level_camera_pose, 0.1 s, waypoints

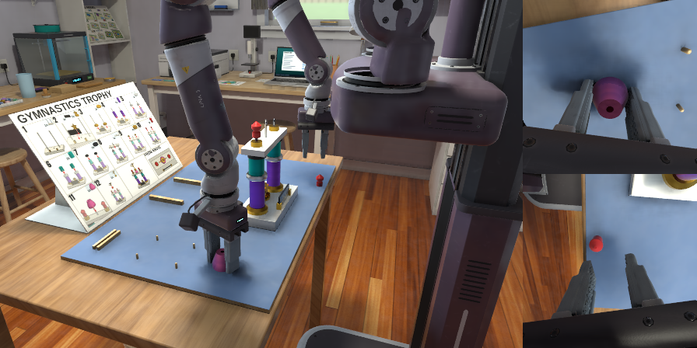R 145 366 981, 0 100 0, -100 0 8, 38. L -76 448 605, 0 100 0, -77 0 64, 41. Base. Camera 471, 0 40 92, 100 0 0
R536592495500600500400500508038 L481612401500600500423500564041 B500500500

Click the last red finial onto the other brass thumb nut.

R541601493500600500400500509038 L481612401500600500423499564031
